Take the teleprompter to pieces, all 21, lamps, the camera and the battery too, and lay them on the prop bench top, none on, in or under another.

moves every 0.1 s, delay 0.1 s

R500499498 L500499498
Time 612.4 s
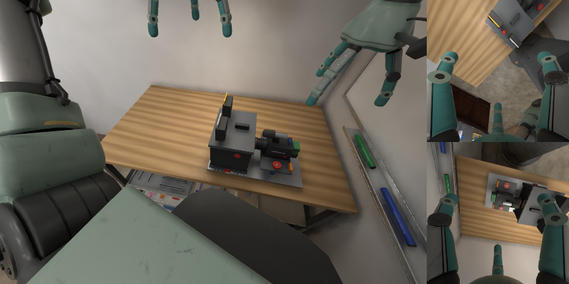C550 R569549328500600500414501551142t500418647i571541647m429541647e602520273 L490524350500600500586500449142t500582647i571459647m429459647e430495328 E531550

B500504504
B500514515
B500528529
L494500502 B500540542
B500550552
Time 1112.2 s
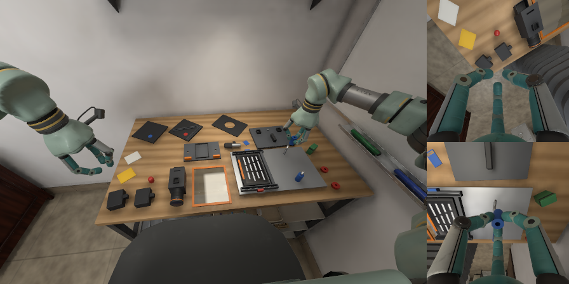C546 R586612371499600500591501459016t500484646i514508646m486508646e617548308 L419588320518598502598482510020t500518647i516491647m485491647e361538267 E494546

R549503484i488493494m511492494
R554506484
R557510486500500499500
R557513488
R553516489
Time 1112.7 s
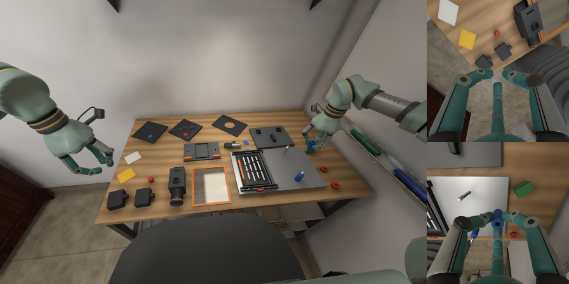C546 R606614366499600500591501459016t500484646i514508646m486508646e625549299 L419588320518598502598482510020t500518647i516491647m485491647e361538268 E494546

R543520490
R531523492
R519526494
R509527496
R504525497
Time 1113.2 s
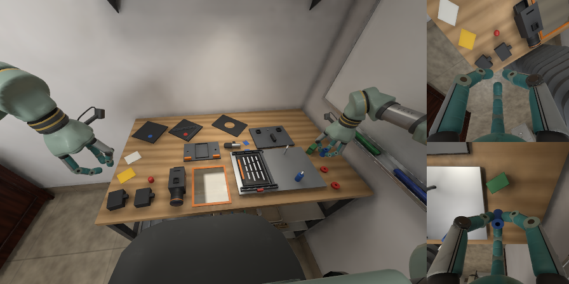C546 R620623363499600500591501459016t500484646i514508646m486508646e628552294 L419588320518598502598482510020t500518647i516491647m485491647e361538268 E494546

R501522497
R500517497
R499512498501500500500
hold
R499502499
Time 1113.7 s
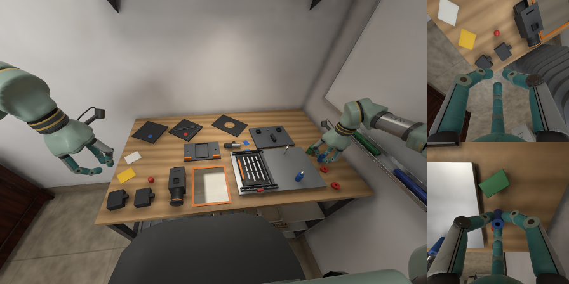C546 R621631362500600500591500459016t500484646i514508646m486508646e628556294 L419588320518598502598482510020t500518647i516491647m485491647e361538268 E494546

hold
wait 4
R499499499
R499500499
hold
R499501499
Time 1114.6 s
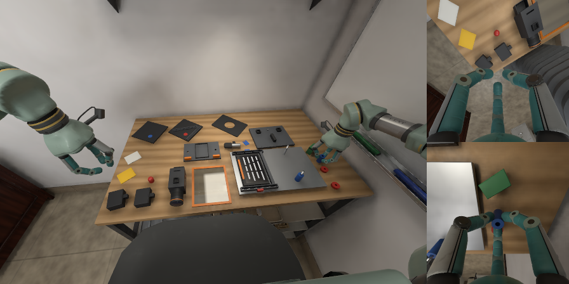C546 R620632362500600501591501459016t500484646i514508646m486508646e628556293 L419588320518598502598482510020t500518647i516491647m485491647e361538268 E494546

hold
R499501499
R499501499
R499501499
R499501499
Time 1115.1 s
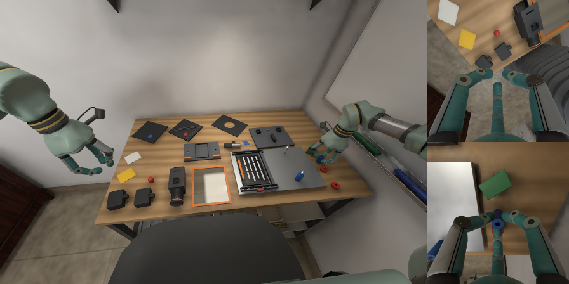C546 R620633362500600501591501459016t500484646i514508646m486508646e628557294 L419588320518598502598482510020t500518647i516491647m485491647e361538268 E494546

R499501499
R499501499
R500501499
R500501499
R500501499
